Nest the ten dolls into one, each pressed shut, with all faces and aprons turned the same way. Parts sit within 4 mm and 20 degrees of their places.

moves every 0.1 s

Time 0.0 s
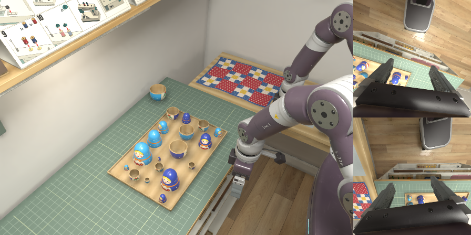C543 R602703459500600499460500408094e614583432 L550694384500600500460500408094e571582347

R501499499 L501499499
B500499502
B499497507
B498494515
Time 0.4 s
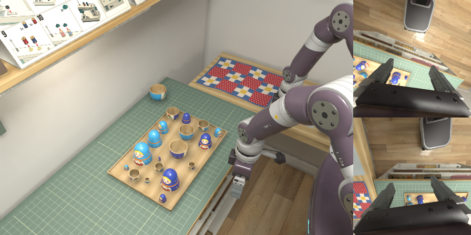C543 R601703460500600499461500408094e614583433 L550694384500600500461500408094e571582347

B497490523
R501499499 B496487531
L501499499 B495484538
B494481544
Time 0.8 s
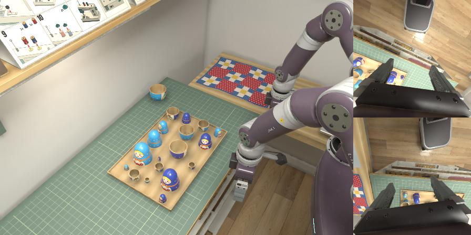C543 R594703461500600499470500405094e609583435 L550694381500600500470500405094e575582346

B494477550
B493475557
B493473563
B492470569
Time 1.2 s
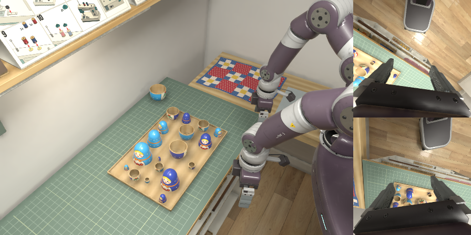C543 R582703463500600499485500401094e601583440 L552694377500600500485500401094e581582346

B492468572
B491466577
B492466579
B491464583
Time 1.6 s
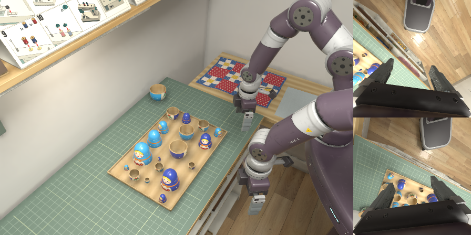C543 R563703461501600500510499400094e589583443 L555694370500600500510500400094e590582348

B491463586
B491462587
B491463586
B490462588
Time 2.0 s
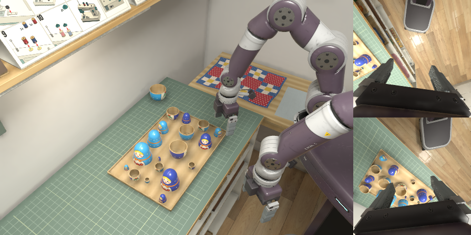C543 R545703455501600500534499406094e574583444 L559694365500600500534500406094e599582351

B491462587
B491463584
B491465581
B491466579
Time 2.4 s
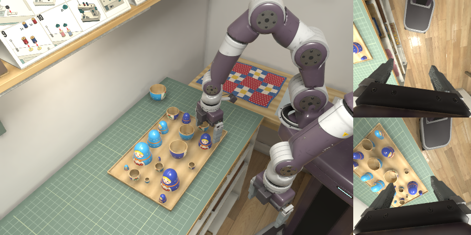C543 R529704444501600500556499417094e560583441 L565694361500600500556500417094e607582357

B492468574
B492469571
B493471565
B493473561
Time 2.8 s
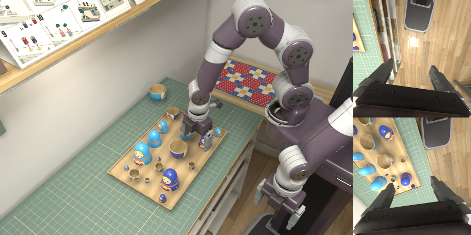C543 R518703433501600500572500430094e549583435 L570694358500600500572500430094e612582364

B493476556
B494479549
B495482542
B496485535
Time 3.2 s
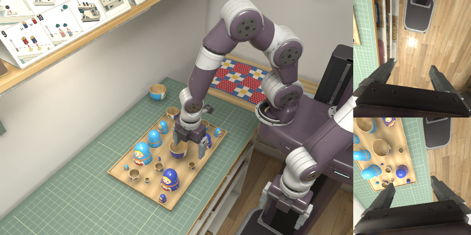C543 R512703424501600500581500441094e542583430 L574694357500600500581500441094e615582369

B496488527
B497491520
B498495513
hold
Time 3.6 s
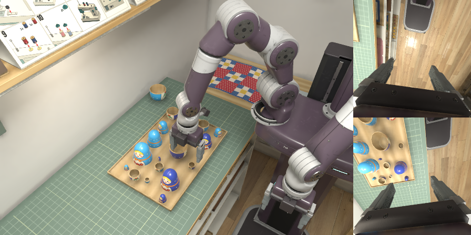C543 R510704421501600500584499445094e539583428 L576694357500600500584500445094e616582371

hold
hold
hold
hold
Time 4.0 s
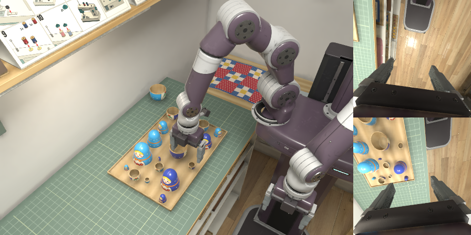C543 R511703420501600500584500445094e539583428 L576694357500600500584500445094e616582371

B500498500
B500490500
B500477500
B500468500
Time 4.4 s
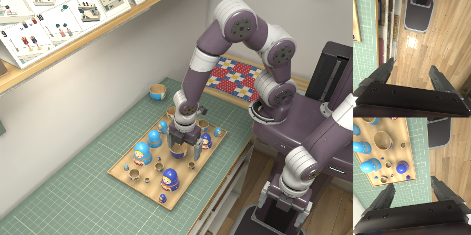C543 R508703422500600501584500445094e535583430 L574694358500600501584501445094e613582374

B500468500
B500478499
hold
hold
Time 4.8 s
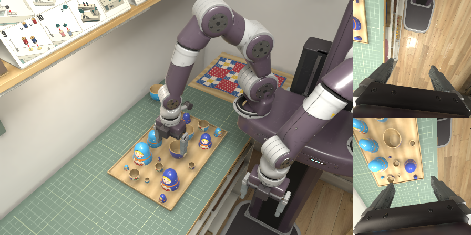C543 R497704430501600500583499445094e528583436 L562694366501600500584499445094e605582379

hold
hold
hold
hold
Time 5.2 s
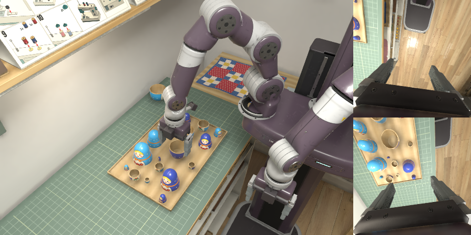C543 R499703428501600500584500445094e528583435 L565694364500600500584500445094e605582379

hold
hold
hold
hold
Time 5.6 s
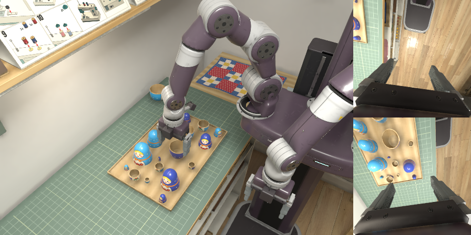C543 R499703428501600500584500445094e528583436 L565694364500600500584500445094e605582379

hold
hold
hold
hold
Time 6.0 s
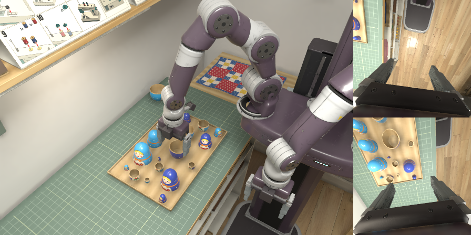C543 R499704428501600500584499445094e528583436 L564694365500600500584500445094e605582379

L502499500
R502499500
hold
hold
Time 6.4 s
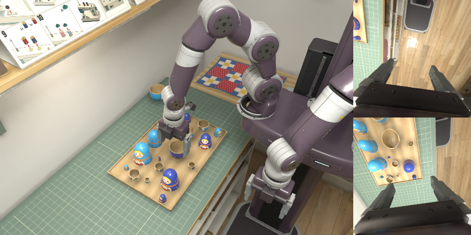C543 R499704428501600500584500445094e528583436 L564694364500600500584500445094e605582379

hold
hold
hold
hold
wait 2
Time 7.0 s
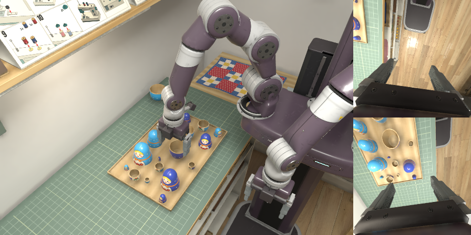C543 R499704428501600500584500445094e528583436 L564694364500600500584500445094e605582379

R501505500
R501513500500500500496
R499525503500498500500
R497534507500495500476
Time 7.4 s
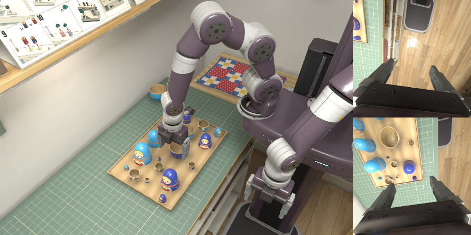C543 R498711429501600500585499447076e523588435 L564694364500600500584500445094e605582379

R493536516500490500500
R488533525500487501476
R485528533500485501500
R483523536500484501484
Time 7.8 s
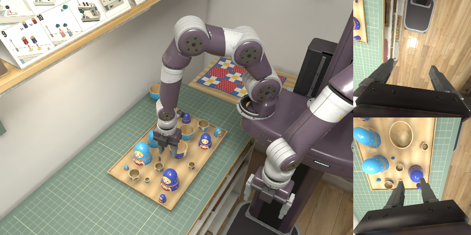C543 R492725439502600500593499464028e512600440 L564694364500600500584500445094e605582379

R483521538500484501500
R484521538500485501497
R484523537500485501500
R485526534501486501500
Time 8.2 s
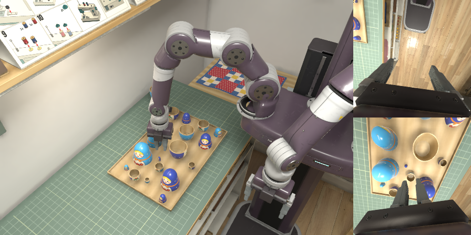C543 R486734453502600499598498482022e505610452 L564694364500600500584500445094e605582379

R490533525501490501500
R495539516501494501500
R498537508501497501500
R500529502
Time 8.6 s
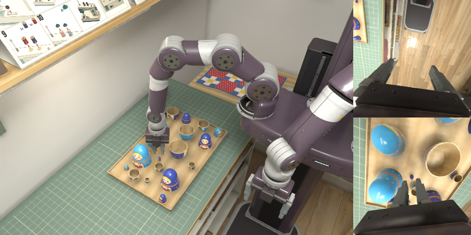C543 R483751460502600500600498493022e500624457 L564694364500600500584500445094e605582379

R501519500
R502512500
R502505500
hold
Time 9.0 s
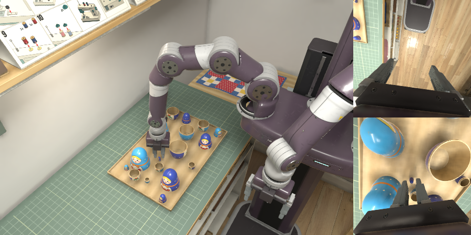C543 R483755460501600500600499493022e498630458 L564694364500600500584500445094e605582379

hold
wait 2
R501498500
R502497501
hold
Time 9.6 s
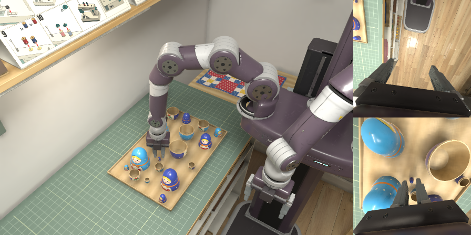C543 R483755460501600501600499493022e498630458 L564694364500600500584500445094e605582379

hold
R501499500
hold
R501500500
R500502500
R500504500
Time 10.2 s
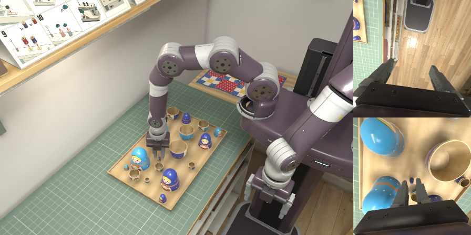C543 R483756460501600501600499493022e498630458 L564694364500600500584500445094e605582379

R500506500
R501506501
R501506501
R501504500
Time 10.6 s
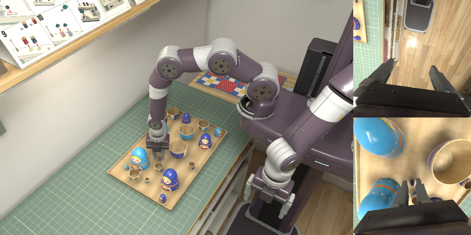C543 R483759460501600500600499493022e498633458 L564694364500600500584500445094e605582379

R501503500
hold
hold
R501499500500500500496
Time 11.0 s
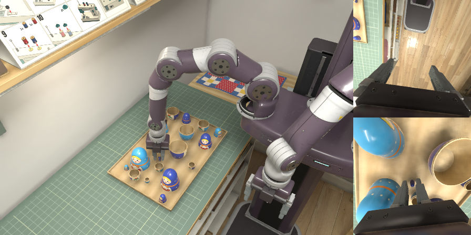C543 R482759460501600501600499493022e498634458 L564694364500600500584500445094e605582379

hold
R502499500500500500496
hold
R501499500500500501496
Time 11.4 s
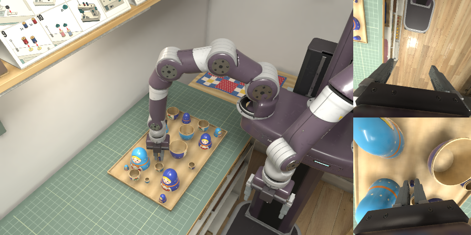C543 R483760460501600501600499493011e498634458 L564694364500600500584500445094e605582379

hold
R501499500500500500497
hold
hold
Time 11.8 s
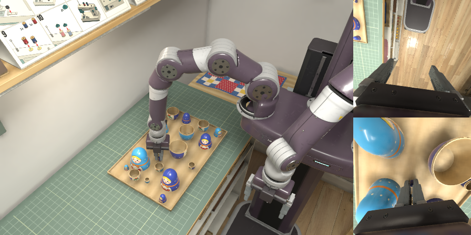C543 R482760460501600501600499493010e498634458 L564694364500600500584500445094e605582379

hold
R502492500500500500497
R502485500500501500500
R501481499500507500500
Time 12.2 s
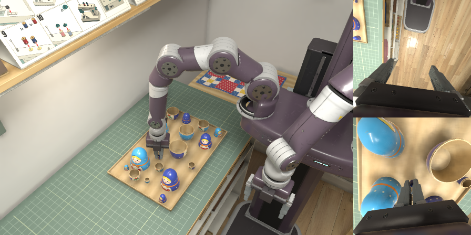C543 R483756460501600501600499491010e498632458 L564694364500600500584500445094e605582379

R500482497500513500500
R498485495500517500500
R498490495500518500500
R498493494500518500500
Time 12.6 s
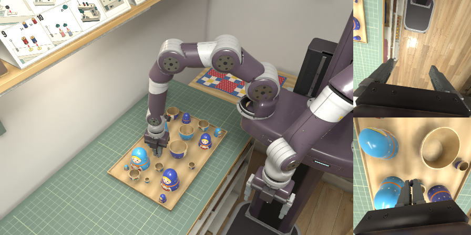C543 R482751458501600501594499467010e499626456 L564694364500600500584500445094e605582379

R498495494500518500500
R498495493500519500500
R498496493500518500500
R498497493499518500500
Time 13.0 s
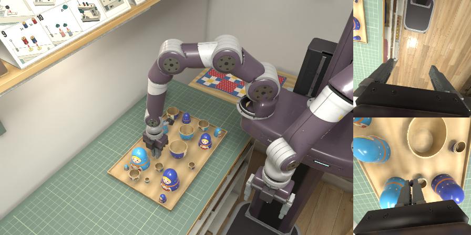C543 R480749455501600501584499446010e499625453 L564694364500600500584500445094e605582379

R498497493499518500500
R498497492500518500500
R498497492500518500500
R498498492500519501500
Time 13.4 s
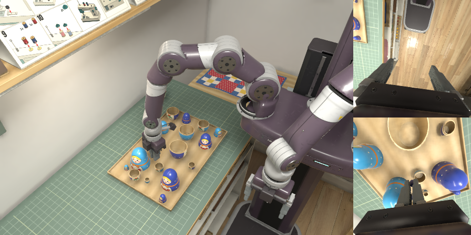C543 R479749452501600500567499425010e499625451 L564694364500600500584500445094e605582379

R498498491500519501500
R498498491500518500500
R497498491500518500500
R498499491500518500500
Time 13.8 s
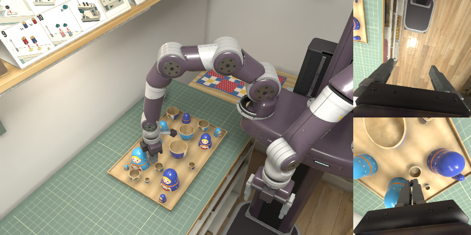C543 R477748448501600500541500409010e499625448 L564694364500600500584500445094e605582379

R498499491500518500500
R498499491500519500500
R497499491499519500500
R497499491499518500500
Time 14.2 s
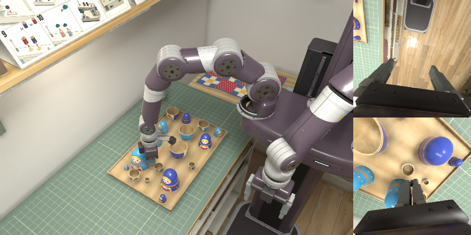C543 R476748444501600499514499401010e498625445 L564694364500600500584500445094e605582379

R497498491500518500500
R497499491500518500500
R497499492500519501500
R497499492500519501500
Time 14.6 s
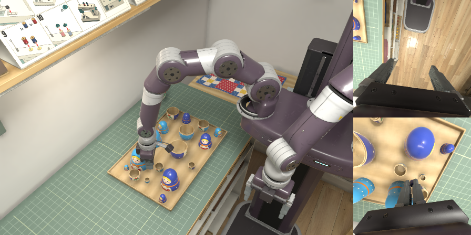C543 R474748440501600500491500400010e498626442 L564694364500600500584500445094e605582379

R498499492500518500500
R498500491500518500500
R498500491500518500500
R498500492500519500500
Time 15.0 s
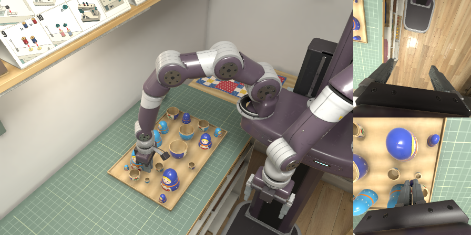C543 R473749436501600500461500408010e498626439 L564694364500600500584500445094e605582379

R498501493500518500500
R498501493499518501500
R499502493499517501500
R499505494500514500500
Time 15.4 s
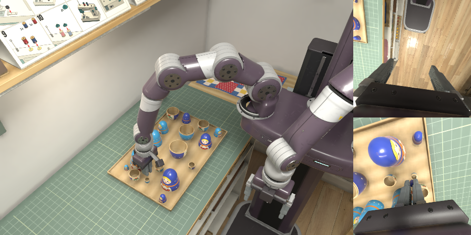C543 R471750434500600499441499419010e498628437 L564694364500600500584500445094e605582379

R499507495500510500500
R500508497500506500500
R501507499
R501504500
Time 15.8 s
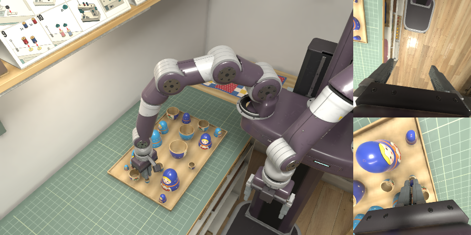C543 R471753432501600500433500426010e497632436 L564694364500600500584500445094e605582379

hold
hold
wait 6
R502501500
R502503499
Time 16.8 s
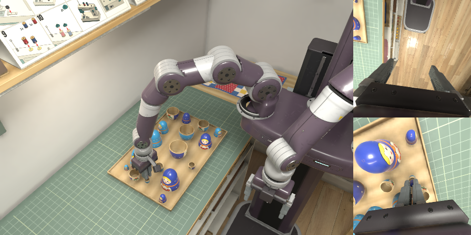C543 R471754432501600499433500426010e497632436 L564694364500600500584500445094e605582379

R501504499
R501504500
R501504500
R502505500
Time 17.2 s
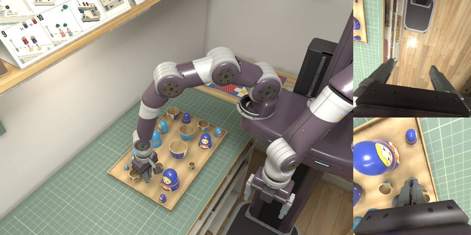C543 R471756432501600499433500426010e496634436 L564694364500600500584500445094e605582379

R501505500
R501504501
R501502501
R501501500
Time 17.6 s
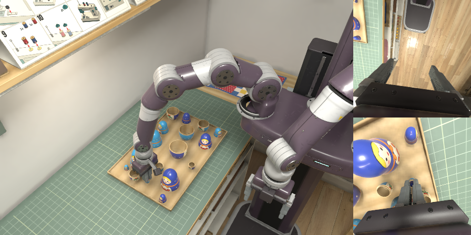C543 R471759432501600499433500426010e496636436 L564694364500600500584500445094e605582379

hold
hold
hold
R502499500500500500510
hold
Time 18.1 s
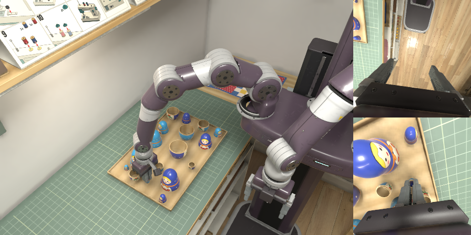C543 R471759432501600500433500426010e496637436 L564694364500600500584500445094e605582379

hold
hold
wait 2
R501493500
R502485500
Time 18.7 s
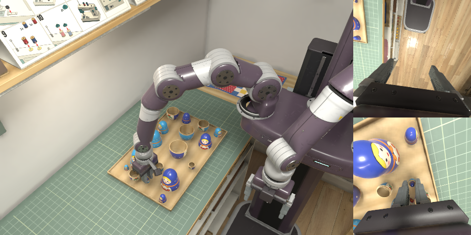C543 R471758432501600500433500426020e496636436 L564694364500600500584500445094e605582379

R501473501500498501500
R499465502500495500505
R496468504500489500500
R494476506500484500500
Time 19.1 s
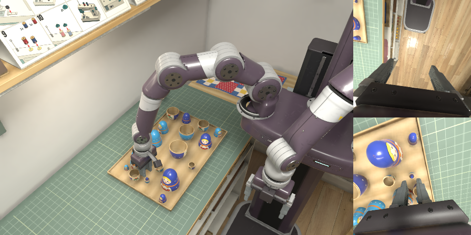C543 R470746432500600499439499421025e498625437 L565694364500600500584500445094e605582379

R491485508500482500500
R489489509500482499500
R488492509500482499500
R487493509500482500500
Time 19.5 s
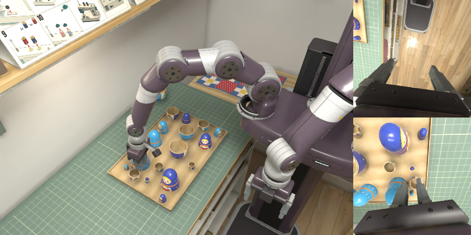C543 R465741436501600499462500407025e498623440 L564694364500600500584500445094e605582379

R488495510500482500500
R488496511500482501500
R488498511500482501500
R487498510501482500500
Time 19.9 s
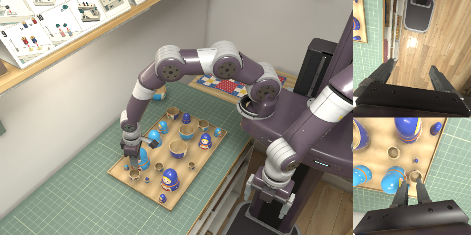C543 R460740440500600499488499401025e497624443 L564694364500600500584500445094e605582379

R487499510501482500500
R488500510500483500500
R488501510500483501500
R487502511500482501500
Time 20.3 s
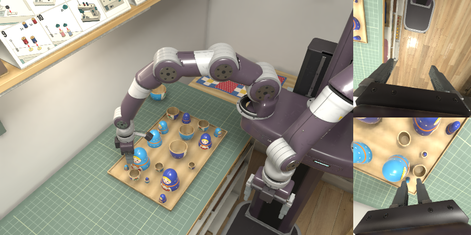C543 R454741444501600500514500401025e495628445 L564694364500600500584500445094e605582379

R488504510500482500500
R488507509500483500500
R490515508500485501500
R492524507500488501500
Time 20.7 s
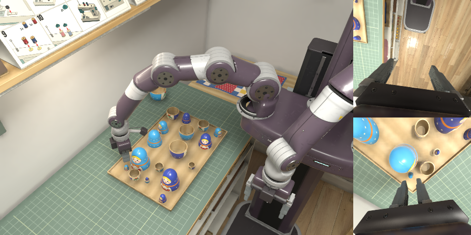C543 R448745448501600500538499408025e493635448 L564694364500600500584500445094e605582379

R496528504500493501500
R499525501
R501518499
R502511499
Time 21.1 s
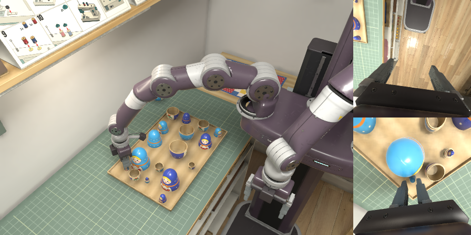C543 R447755449501600500544499410025e492646448 L564694364500600500584500445094e605582379

hold
hold
hold
R502501501
